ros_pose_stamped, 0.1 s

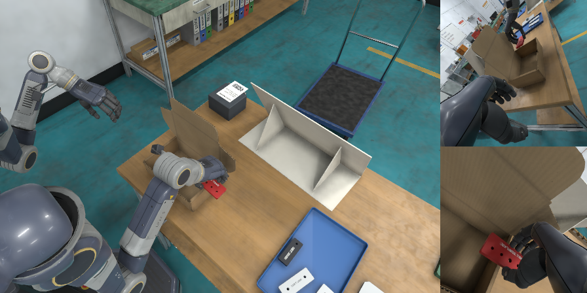R 445 -150 964, 2 0 -100, 100 3 2, 38, tips 15 21 124, 21 74 125, 4 74 126, -12 71 121, -28 70 109. L 359 255 1016, 14 -12 -98, -43 89 -17, 60, tips 15 -9 125, 21 -84 125, 4 -84 126, -12 -85 122, -27 -87 109. Base. Camera 150 -492 1708, 44 43 -79, 69 -72 0
right_pose: {position: {x: 0.4447, y: -0.1499, z: 0.9639}, orientation: {x: 0.698, y: 0.716, z: 0.008, w: 0.006}}
right_gripper: {position: 0.0383}
right_thumb: {thumb_x: 0.0153, thumb_y: 0.0206, thumb_z: 0.1241}
right_index: {index_x: 0.0207, index_y: 0.0736, index_z: 0.1254}
right_middle: {middle_x: 0.0040, middle_y: 0.0742, middle_z: 0.1257}
right_ring: {ring_x: -0.0122, ring_y: 0.0706, ring_z: 0.1213}
right_little: {little_x: -0.0276, little_y: 0.0698, little_z: 0.1092}
left_pose: {position: {x: 0.3589, y: 0.2546, z: 1.0158}, orientation: {x: -0.225, y: 0.970, z: -0.076, w: 0.054}}
left_gripper: {position: 0.0597}
left_thumb: {thumb_x: 0.0149, thumb_y: -0.0095, thumb_z: 0.1247}
left_index: {index_x: 0.0211, index_y: -0.0841, index_z: 0.1255}
left_middle: {middle_x: 0.0044, middle_y: -0.0841, middle_z: 0.1259}
left_ring: {ring_x: -0.0125, ring_y: -0.0848, ring_z: 0.1215}
left_little: {little_x: -0.0273, little_y: -0.0872, little_z: 0.1091}
base: {forward: 0.0000, left: 0.0000, turn_left: 0.000}

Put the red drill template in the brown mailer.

right_pose: {position: {x: 0.4450, y: -0.1139, z: 0.9624}, orientation: {x: 0.697, y: 0.717, z: 0.009, w: 0.005}}
right_gripper: {position: 0.0231}
right_thumb: {thumb_x: 0.0175, thumb_y: 0.0455, thumb_z: 0.1171}
right_index: {index_x: 0.0201, index_y: 0.0583, index_z: 0.1223}
right_middle: {middle_x: 0.0042, middle_y: 0.0665, middle_z: 0.1237}
right_ring: {ring_x: -0.0123, ring_y: 0.0695, ring_z: 0.1206}
right_little: {little_x: -0.0276, little_y: 0.0697, little_z: 0.1092}
left_pose: {position: {x: 0.3588, y: 0.2546, z: 1.0158}, orientation: {x: -0.225, y: 0.970, z: -0.076, w: 0.054}}
left_gripper: {position: 0.0600}
left_thumb: {thumb_x: 0.0150, thumb_y: -0.0093, thumb_z: 0.1247}
left_index: {index_x: 0.0211, index_y: -0.0843, index_z: 0.1255}
left_middle: {middle_x: 0.0044, middle_y: -0.0843, middle_z: 0.1259}
left_ring: {ring_x: -0.0124, ring_y: -0.0852, ring_z: 0.1215}
left_little: {little_x: -0.0273, little_y: -0.0874, little_z: 0.1091}
